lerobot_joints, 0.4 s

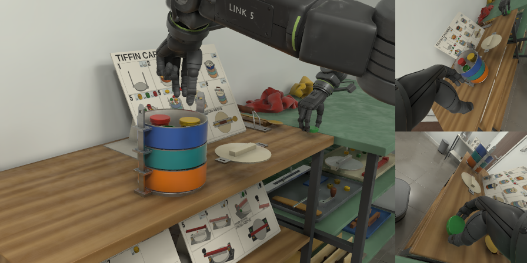R joints 79 103 -127 106 139 -26 -94, 280 -431 31, 2 2 -100, 66 75 2, 40, tips 13 7 104, 20 59 105, 5 61 106, -9 36 47, -18 35 43. L joints 66 58 -56 97 96 -71 -28, 531 231 254, 0 0 -100, -48 88 1, 46, tips 13 -10 105, 20 -69 105, 6 -69 105, -8 -34 56, -18 -33 50. Torso joints 789. Base. Camera 366 941 414, 19 -94 -29, -98 -21 3
{"right_j1.pos": 79.4, "right_j2.pos": 103.0, "right_j3.pos": -127.2, "right_j4.pos": 106.3, "right_j5.pos": 139.1, "right_j6.pos": -26.4, "right_j7.pos": -93.8, "right_grip.pos": 50, "right_thumb_x.pos": 12.8, "right_thumb_y.pos": 7.3, "right_thumb_z.pos": 104.5, "right_index_x.pos": 20.5, "right_index_y.pos": 59.3, "right_index_z.pos": 105.3, "right_middle_x.pos": 4.9, "right_middle_y.pos": 60.9, "right_middle_z.pos": 105.5, "right_ring_x.pos": -8.9, "right_ring_y.pos": 35.9, "right_ring_z.pos": 47.0, "right_little_x.pos": -18.4, "right_little_y.pos": 35.4, "right_little_z.pos": 42.7, "left_j1.pos": 65.7, "left_j2.pos": 58.2, "left_j3.pos": -56.5, "left_j4.pos": 97.4, "left_j5.pos": 95.6, "left_j6.pos": -70.9, "left_j7.pos": -28.0, "left_grip.pos": 57, "left_thumb_x.pos": 12.6, "left_thumb_y.pos": -10.1, "left_thumb_z.pos": 104.5, "left_index_x.pos": 20.1, "left_index_y.pos": -68.6, "left_index_z.pos": 105.3, "left_middle_x.pos": 5.7, "left_middle_y.pos": -68.8, "left_middle_z.pos": 105.1, "left_ring_x.pos": -8.4, "left_ring_y.pos": -34.2, "left_ring_z.pos": 55.6, "left_little_x.pos": -17.6, "left_little_y.pos": -33.0, "left_little_z.pos": 50.2, "t1.pos": 788.8, "forward.pos": 0.0, "left.pos": 0.0, "turn_left.pos": 0.0}

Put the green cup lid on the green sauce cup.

{"right_j1.pos": 78.7, "right_j2.pos": 103.9, "right_j3.pos": -125.7, "right_j4.pos": 107.0, "right_j5.pos": 137.9, "right_j6.pos": -27.2, "right_j7.pos": -92.5, "right_grip.pos": 31, "right_thumb_x.pos": 14.3, "right_thumb_y.pos": 24.8, "right_thumb_z.pos": 102.5, "right_index_x.pos": 19.2, "right_index_y.pos": 49.9, "right_index_z.pos": 103.1, "right_middle_x.pos": 4.7, "right_middle_y.pos": 53.5, "right_middle_z.pos": 103.3, "right_ring_x.pos": -9.1, "right_ring_y.pos": 36.0, "right_ring_z.pos": 46.6, "right_little_x.pos": -17.8, "right_little_y.pos": 34.7, "right_little_z.pos": 42.5, "left_j1.pos": 65.7, "left_j2.pos": 58.2, "left_j3.pos": -56.5, "left_j4.pos": 97.4, "left_j5.pos": 95.6, "left_j6.pos": -70.9, "left_j7.pos": -28.0, "left_grip.pos": 57, "left_thumb_x.pos": 12.5, "left_thumb_y.pos": -10.3, "left_thumb_z.pos": 104.5, "left_index_x.pos": 20.1, "left_index_y.pos": -68.8, "left_index_z.pos": 105.3, "left_middle_x.pos": 5.7, "left_middle_y.pos": -68.8, "left_middle_z.pos": 105.1, "left_ring_x.pos": -8.4, "left_ring_y.pos": -34.2, "left_ring_z.pos": 55.6, "left_little_x.pos": -17.4, "left_little_y.pos": -33.1, "left_little_z.pos": 50.3, "t1.pos": 788.9, "forward.pos": 0.0, "left.pos": -0.1, "turn_left.pos": 0.0}
